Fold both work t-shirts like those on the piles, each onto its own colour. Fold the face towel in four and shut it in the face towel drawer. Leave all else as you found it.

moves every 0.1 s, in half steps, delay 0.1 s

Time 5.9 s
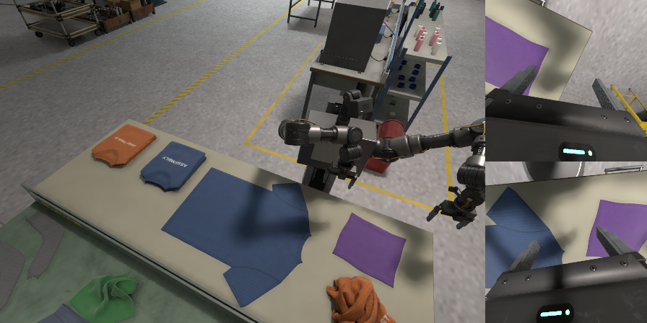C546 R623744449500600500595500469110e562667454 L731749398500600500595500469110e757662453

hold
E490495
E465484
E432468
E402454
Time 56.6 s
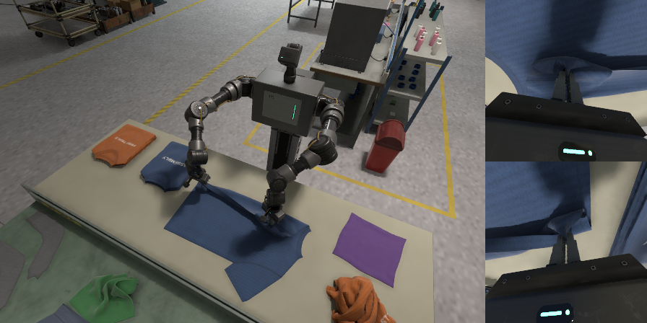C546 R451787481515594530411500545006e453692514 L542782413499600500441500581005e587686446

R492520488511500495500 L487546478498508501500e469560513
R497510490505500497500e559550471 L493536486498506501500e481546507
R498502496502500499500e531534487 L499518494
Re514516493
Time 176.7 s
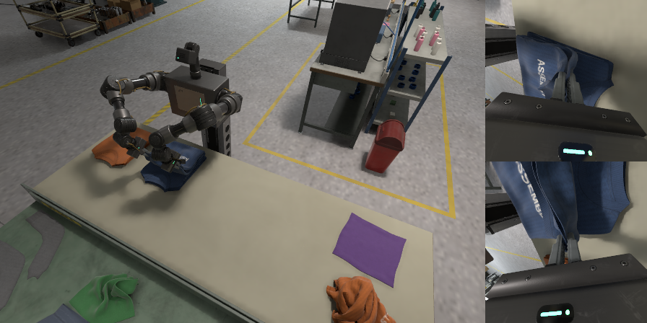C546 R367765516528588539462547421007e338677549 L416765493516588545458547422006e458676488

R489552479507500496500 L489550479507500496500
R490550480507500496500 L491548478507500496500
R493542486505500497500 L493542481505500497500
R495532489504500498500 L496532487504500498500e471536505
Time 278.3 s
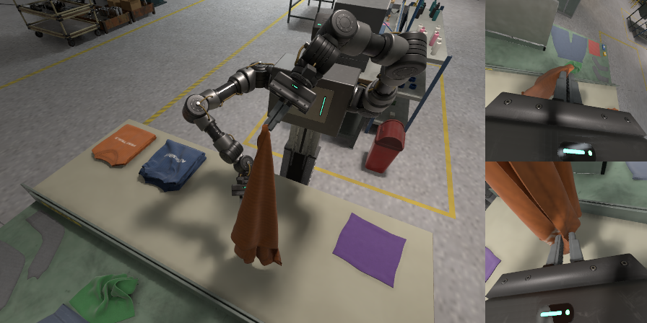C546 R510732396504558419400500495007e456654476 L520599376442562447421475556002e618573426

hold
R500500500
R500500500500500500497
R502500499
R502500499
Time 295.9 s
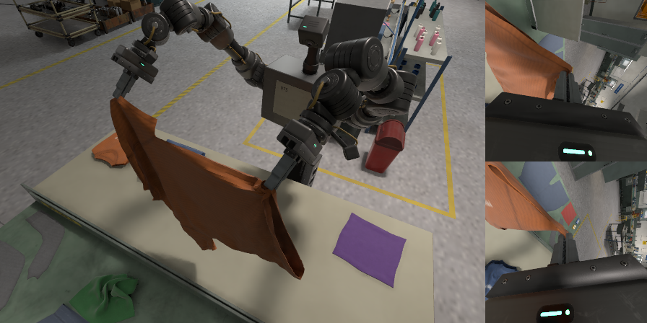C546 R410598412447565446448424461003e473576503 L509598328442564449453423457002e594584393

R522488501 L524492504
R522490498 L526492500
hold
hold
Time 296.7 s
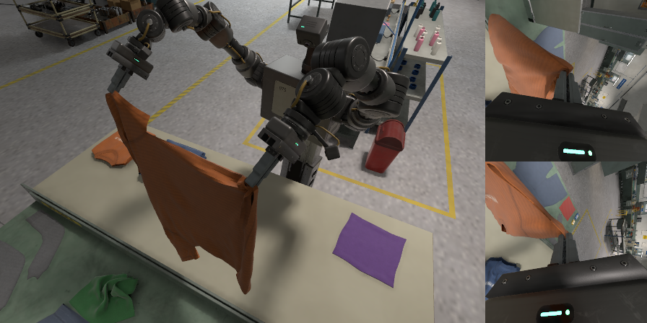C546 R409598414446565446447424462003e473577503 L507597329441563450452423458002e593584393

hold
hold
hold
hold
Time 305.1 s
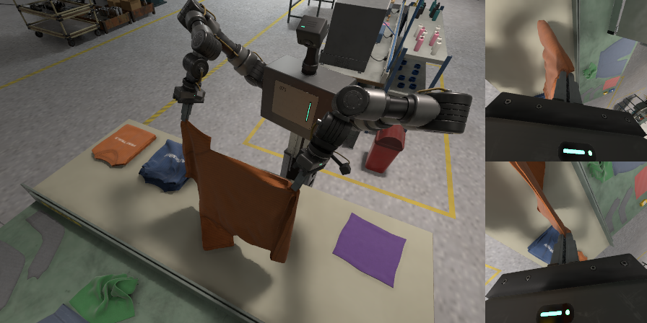C546 R449657459474595481427468440003e454582531 L548657374470594486429468437002e630591382

R535544542513500487500 L538544542514500489500
R537544543513502487500 L539544544513502487500
R538544542514502489500 L538546545513502487500e507512493
R538544542516500488500 L534548543513502487500e505512492
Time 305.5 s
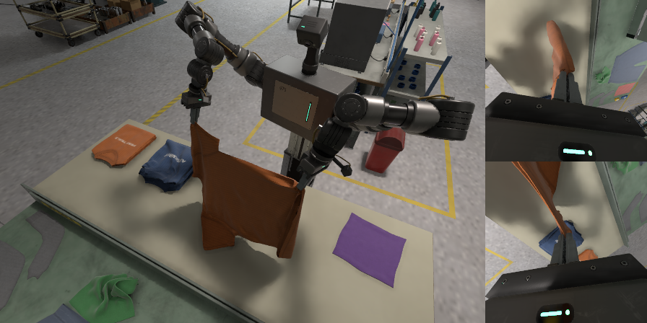C546 R457666468482598490424480438003e452585532 L555666383478597494427479435002e633594380

R535544542514500489500 L534546540514502489500e504514491
R528534534512500490500 L528536534512502490500
R520524525509500492500 L523526526509500492500
R511512514 L513514513
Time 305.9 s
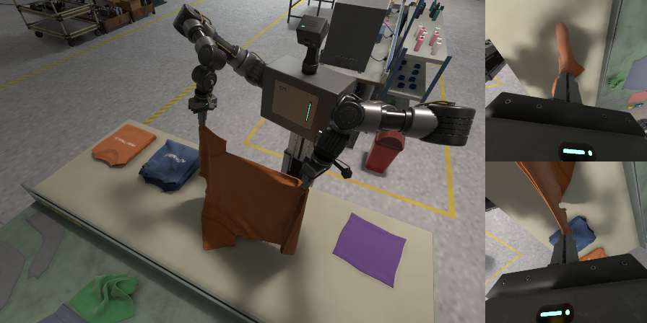C546 R462672474488599497423489437003e449587531 L560673388483599501426488434002e633597378

hold
L501500502502500499500
hold
hold
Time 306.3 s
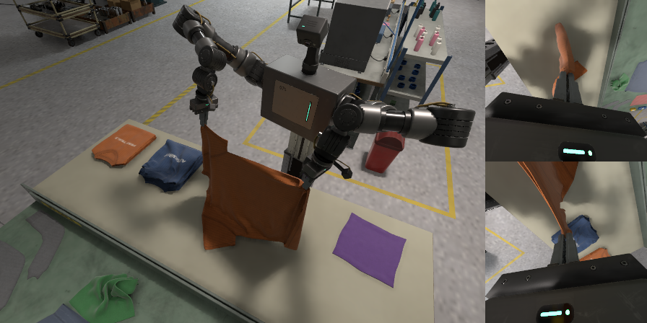C546 R462673474489599498423490437003e449587531 L561674389484599502426490434002e633597378

hold
hold
L498500501
hold
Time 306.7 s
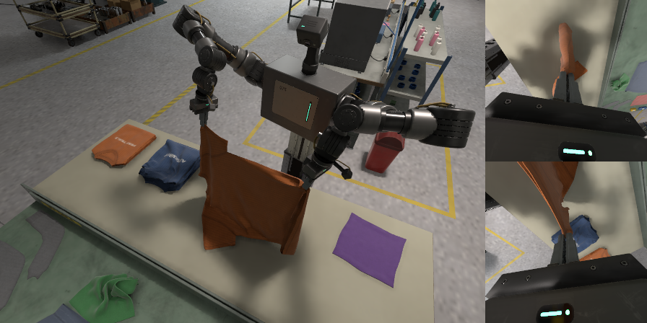C546 R462673474489599498423490437003e449587531 L561674389484599502426490434002e633597378

hold
hold
R500500500
hold
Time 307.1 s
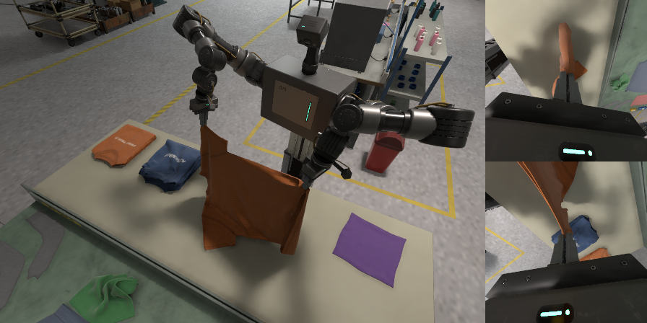C546 R462673474489599498423490437003e449587531 L561674389484599502426490434002e633597378

hold
hold
hold
hold
hold
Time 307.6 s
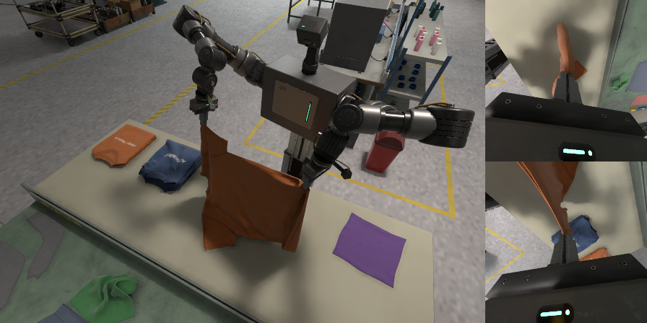C546 R462673474489599498423490437003e449587531 L561674389484599502426490434002e633597378

hold
hold
hold
hold
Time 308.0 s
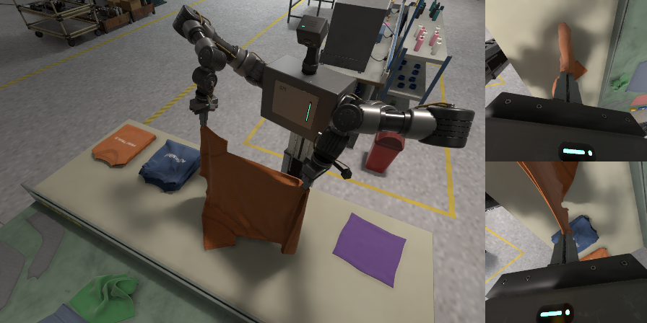C546 R462673474489599498423490437003e449587531 L561674389484599502426490434002e633597378

hold
hold
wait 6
R508498495 L510502496
R519498486501498497500e512490485 L524506492500498500500
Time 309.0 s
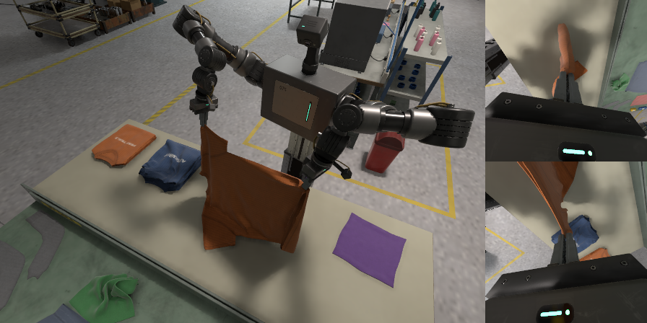C546 R463673474489599498423490437003e449587531 L561674389484599502426490434002e634598378

R533496474501494497500 L541512486500494500500
R544494468500492500500 L555516482499492498500
R548494463500492500500 L562518482499492498500
R547496461500494500500 L562518482499492498500
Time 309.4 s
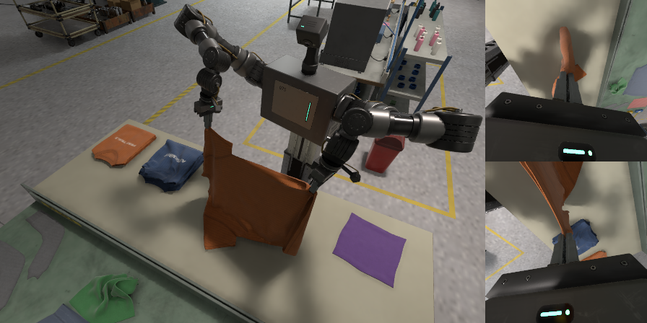C546 R470672468489599498426491433003e453585524 L571677386484599501429489431002e643602378

R542494462499494498500 L559518484499492498500
R542494465499492498500 L557518486499494498500e556526507
R537494472 L546514487499494498500e546522506
R529496479500496500500 L534510490e532514506
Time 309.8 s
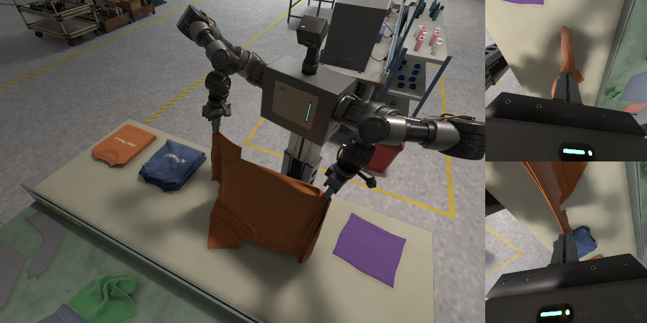C546 R478671461490599497429491430003e458583516 L582680383484599500432489428002e654608378

R517498489 L520506494
R505500497
hold
hold
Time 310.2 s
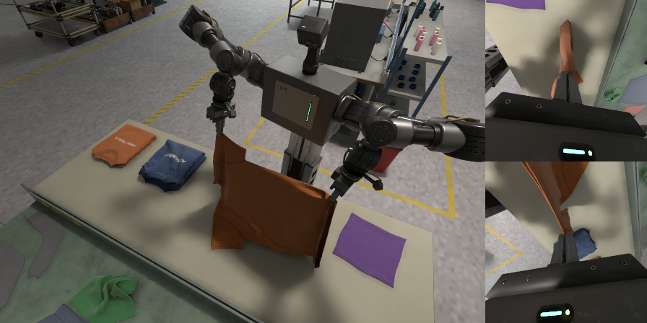C546 R481671459490599497430491429003e459583514 L584681382485599500432489427002e656609379

hold
L501500502
R503500501500498500500
R500500500
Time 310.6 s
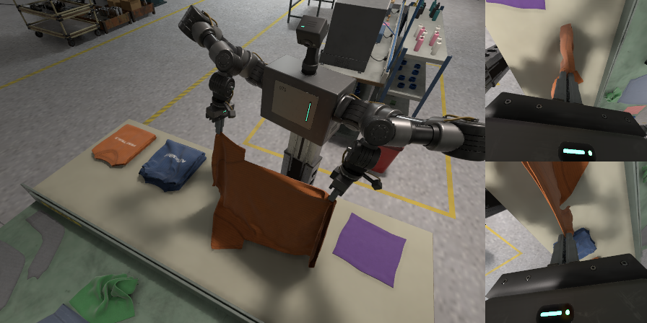C546 R481671459490599497430491429003e459583514 L584681382485599500432489427002e656609379

L499500498
R496500500 L494498499 B499500500
R494500499 L493498497 B498500501
R493498497 L495498496 B496500502
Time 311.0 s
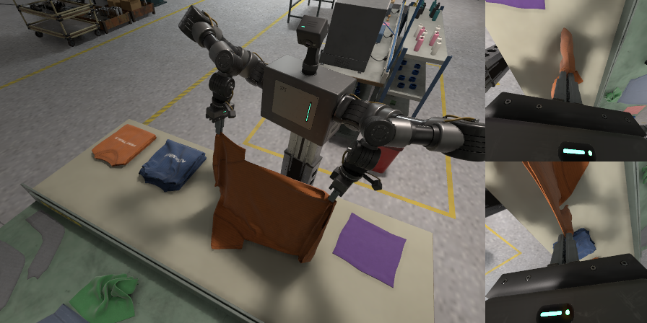C546 R480671459490599497430491429003e459583514 L584681382485599500432489427002e656609379

R494498494500502500500 L494500494 B495500503
R494498494 L493500493 B495500504
R491498494 L489500490 B494500504
R488500491 L483500487 B492500505
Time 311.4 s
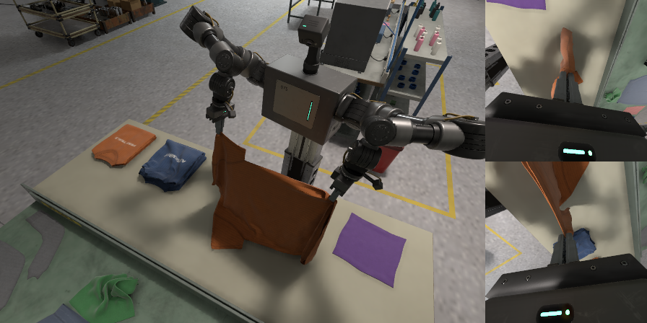C546 R481671459490599497430491429003e460583514 L585681382485599500433489427002e657608381

R485500491 L480498486500502500500 B491500505
R483500492500502500500 L477498486 B490500506
R481498493 L476498484500502500500 B490500506
R480498491500502500500 L475498482500502500500 B489500507
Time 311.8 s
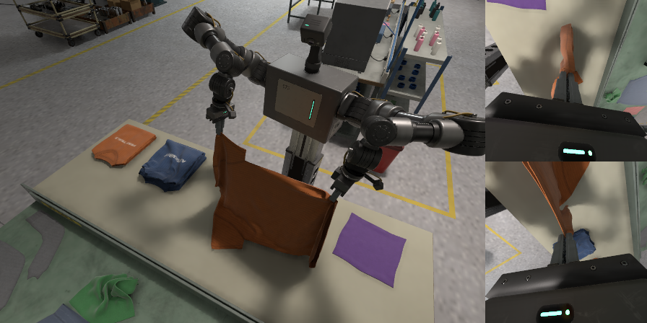C546 R481671458490600497431491428003e463584515 L585681382485599500433490426002e657607384

R478500490500502500500 L474498480500502500500 B488500507
R477500488500504500500 L471500478500502500500 B487500507
R476500491 L469500479500502500500 B486500508
R475498489500504500500 L467498478 B486500508
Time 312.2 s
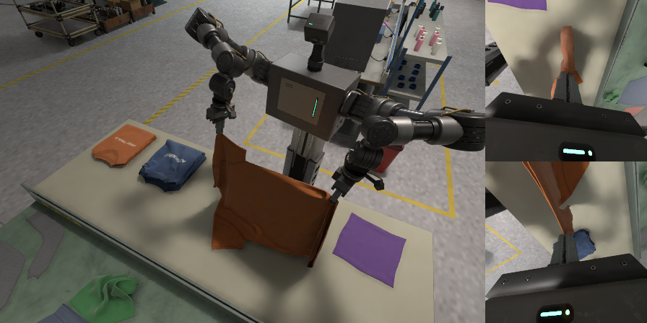C546 R481671458491600497431492428003e465585516 L586681382485599500434490426002e657606388

R474498490 L467500477500504500500e465490495 B485500508
R472498486498502501500 L463500475e460488495 B485500509
R472500486498504501500 L463500475500504500500e460492494 B484500509
R472500486500504500500 L461498473e459494492 B484500509
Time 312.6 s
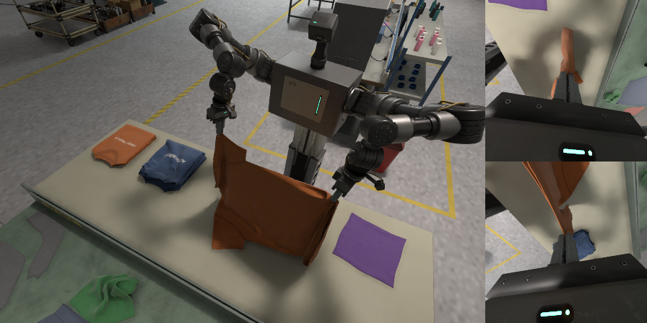C546 R481671457491600497431491428003e469586517 L586681381485599501433490426002e657605393

R470500486500504500500 L461498473498504501500e458494493 B483500509
R468498487 L458498472 B483500510
R469500487500504500500 L459500474500504500500 B483500510
R469500487500504500500 L459498472500504500500 B483500510
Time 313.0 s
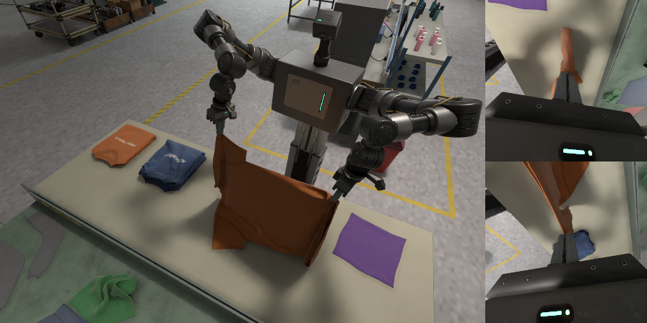C546 R482671457491600497431491428003e473588518 L586681381485599500434490426002e656604399

R469500486500504500500 L457500472500504500500 B483500510
R467500487500504500500 L456500470 B482500510
R467498487500504500500 L456500472498504501500 B482500510
R468498488499504503500 L457500474498504501500 B483500510
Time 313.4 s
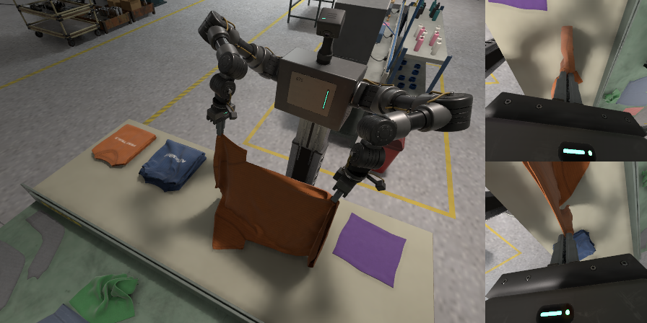C546 R482671457491600497431492428003e478589519 L586681381485599500434490426002e654604406

R468498488499504503500 L457498474500504500500 B483500509
R468500488500504500500 L459500472499504498500 B483500509
R468500488500504500500 L459500472499504498500 B484500509
R469500489500504500500 L460500474498504501500 B485500509
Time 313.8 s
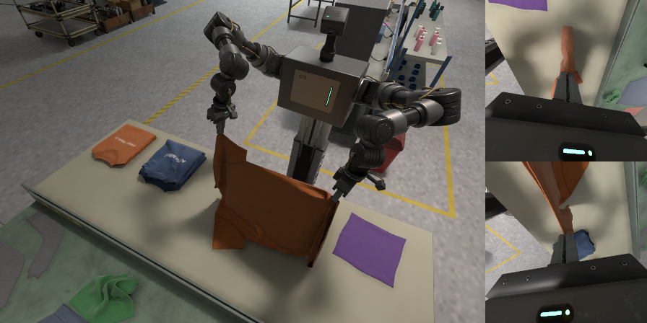C546 R482671457491600497431491428003e482590520 L586681381485599500434490426002e650604413

R471500488500504500500 L460500473500504500500 B485500508
R472500490500504500500 L462498477e447498507 B485500508
R473498492500504500500 L463498478500502500500 B486500508
R474498493 L466498479498504501500 B486500508
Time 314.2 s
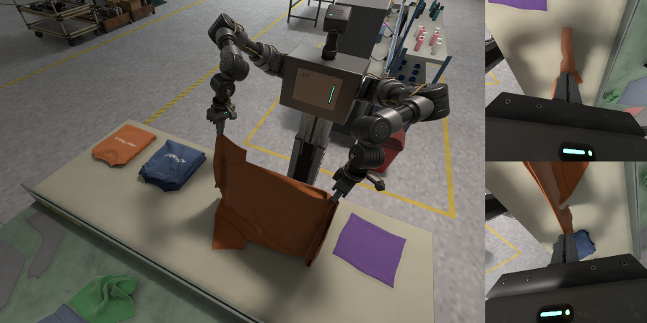C546 R481671457491600497431492428003e487591521 L586681381485599500434490426002e646605420

R476500493500504500500 L466500479 B487500507
R476500492 L469500480500504500500 B488500506
R477500492 L469500482 B489500506
R478500493500502500500 L470500484500502500500 B489500506
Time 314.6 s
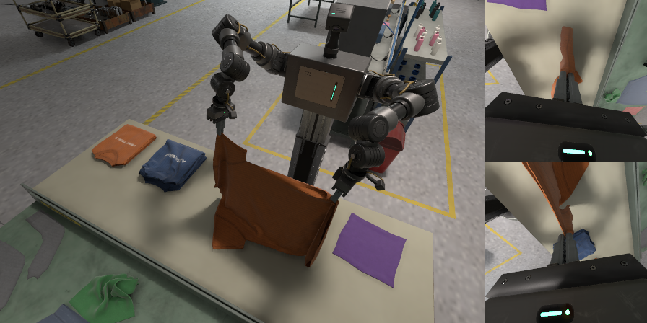C546 R481671458491600497431492428003e490593521 L586681381485599500433490426002e641607426

R481500494498504501500 L473500485499502498500 B490500505
R482498498 L476498487 B492500504
R485498499500502500500 L479498490500502500500 B493500504
R484500497500502500500 L480500490498502501500 B493500503
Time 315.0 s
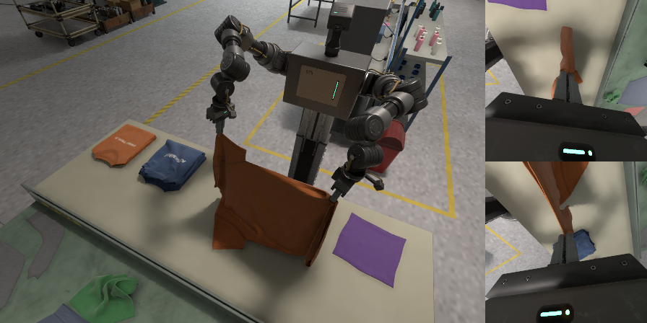C546 R481671458491600497431491428003e492593522 L585681381485599500433490426002e636609431

R489500498 L481502490 B494500503
R491498499501502502500 L487500492500502500500 B496500502
R492500501 L490498495 B497500502
R494500502 L490498497 B498500501
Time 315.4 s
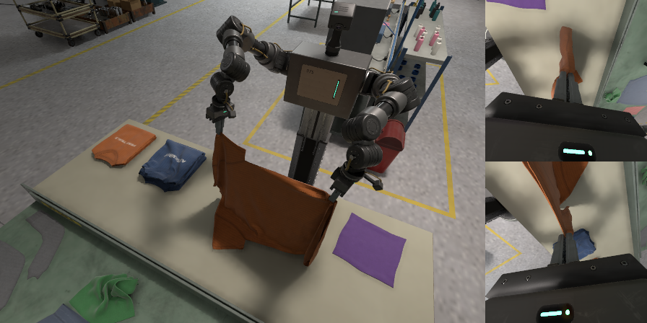C546 R481671459490599497430491429003e494594522 L584681381485599500433490427002e633610434

R494500502 L493500498
R497498503500502500500 L494500500500502500500
L498500501
R499500503 L498500501
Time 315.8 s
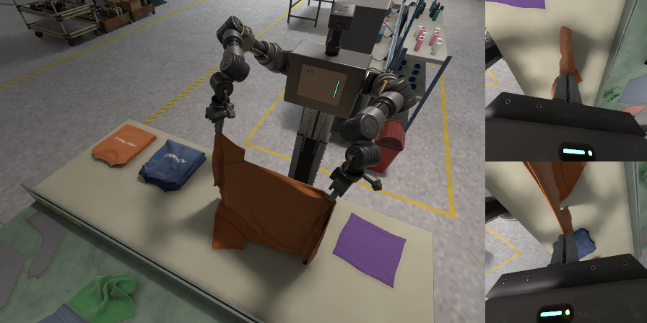C546 R480671459490599497430491429003e494594523 L583681381485599500432490427002e632611435

hold
hold
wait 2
E498505
E490524
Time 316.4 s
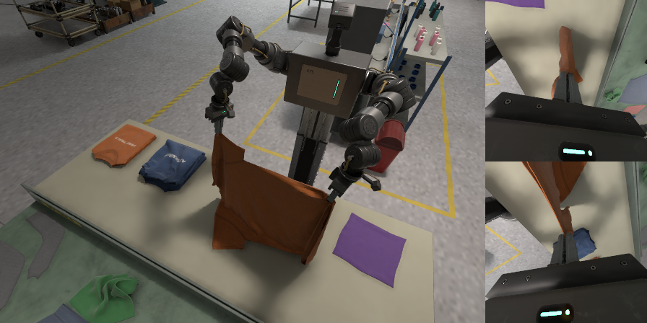C546 R480671459490599497430491429003e494594523 L583681381485599500432490427002e631611435

E478551
E469572
E468573
E477552
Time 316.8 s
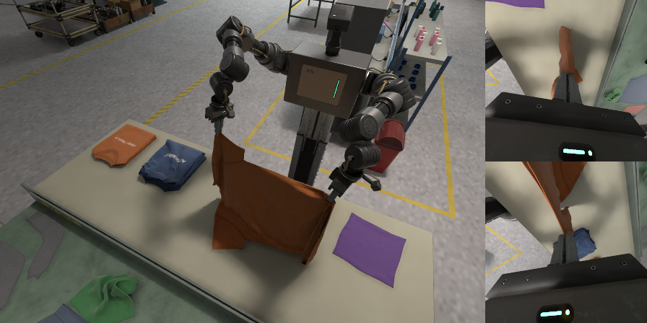C546 R480671459490599497430491429003e494594523 L583681381485599500432490427002e631611435

hold
hold
hold
hold
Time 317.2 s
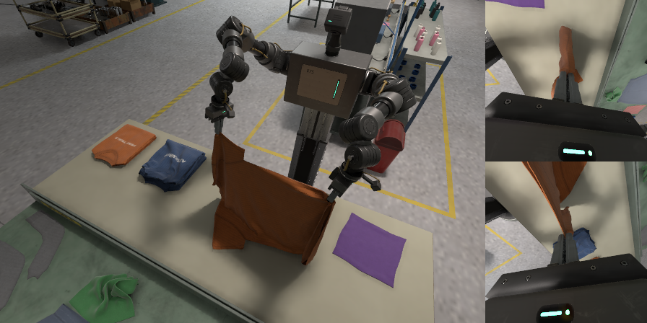C546 R480671459490599497430491429003e494594523 L583681381485599500432490427002e631611435

hold
hold
R508502498500498500500 L513504502500498500500
R516504496500496500500 L527512504500496500500
R530506493499494503500 L545520503500492500500
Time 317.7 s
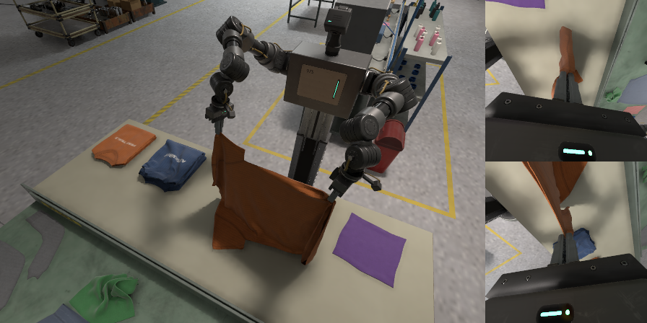C546 R481672459490599497431491429003e494594523 L585682382485599500433489426002e635611434

R539508493499492503500 L557528506498490501500
R542512494499492503500 L559534509499490503500
R541514496499492503500 L558536515499490503500
R533518503497492504500 L548540522498492501500
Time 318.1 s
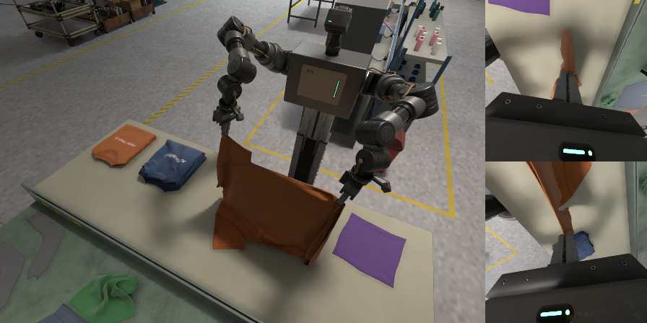C546 R489674457488599496435489425003e495594522 L596689383483599498439488422002e652612429

R525522509496492502500 L537544528498492501500
R522524516496494502500 L531546533498494501500
R520524517497494504500 L528546535496496502500
R521524518497494504500 L528548535496496502500
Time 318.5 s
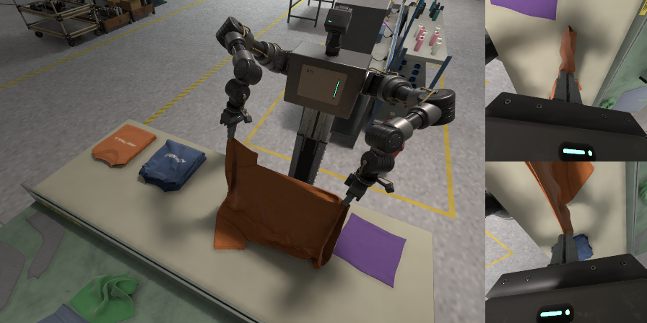C546 R494679460486599493439486422003e492595523 L603698389483598495442486420002e666616426

R522526520497494504500 L527550533497496504500
R521528523 L528550535499496503500e544520497
R518530525497496504500 L524550537498496501500
R515532528 L523548540496498502500
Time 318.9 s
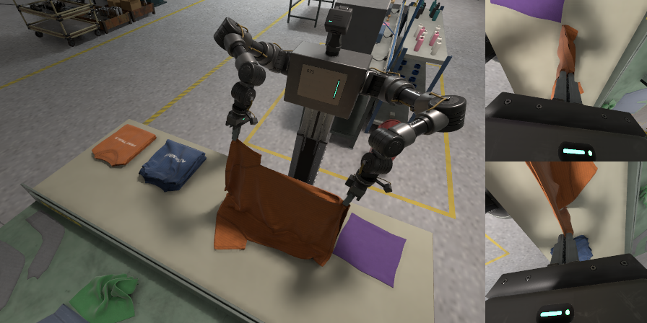C546 R498684464484598491442483421003e490596525 L609709396481598493445483418002e675621425

R514532531496496502500 L522548541496498502500
R515532533 L524546541496498502500
R517532532496498502500 L524546541498498501500
R519536531 L524544541496498502500
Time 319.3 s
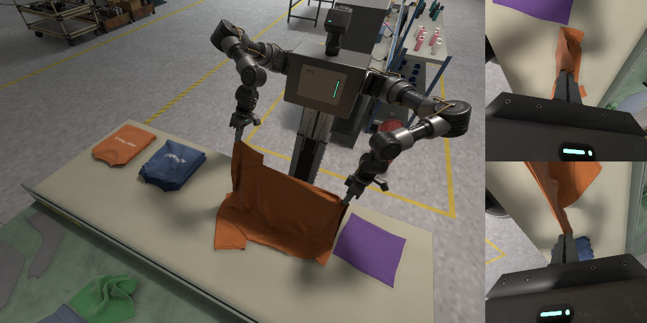C546 R501691470483598489443481420003e486599527 L613718404480597490446480418002e682626425

R520538533496498502500 L522546542
R521540534496498502500 L522548542496498502500
R520538537496498502500 L521548543
R521542539e495514496 L523548544497498504500e522528499
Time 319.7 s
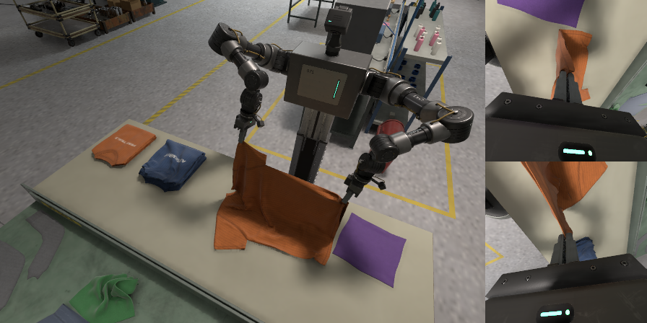C546 R505700478481597486445478420003e484602527 L618729414479597488447478418002e687633425

R521544539496500502500 L523546544
R521544539 L522546542496500502500
R521544539496500502500 L522544541496500502500
R518538534 L516536535
